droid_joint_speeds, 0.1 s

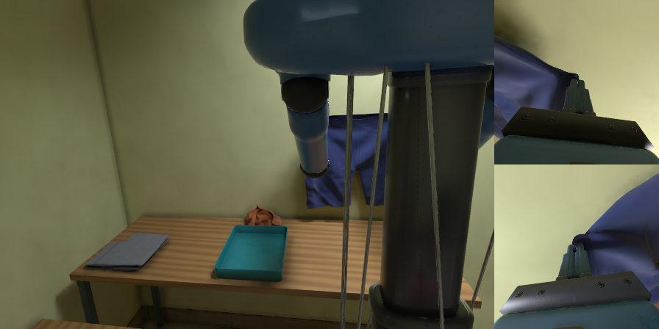R joints -4 39 91 -5 -58 -86, 814 -174 569, 95 1 -31, -31 0 -95, 4. L joints -5 39 91 -6 -59 -86, 814 169 573, 95 0 -31, 31 0 95, 1. Torso joints 838. Base. Camera -696 204 746, 95 20 -25, 19 -98 -7

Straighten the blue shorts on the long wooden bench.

[0.01, 0.04, -0.36, 0.00, 0.32, 0.02, 0.93, 0.01, 0.04, -0.35, -0.02, 0.31, 0.03, 1.00, 0.000, 0.000, 0.000, 0.00]
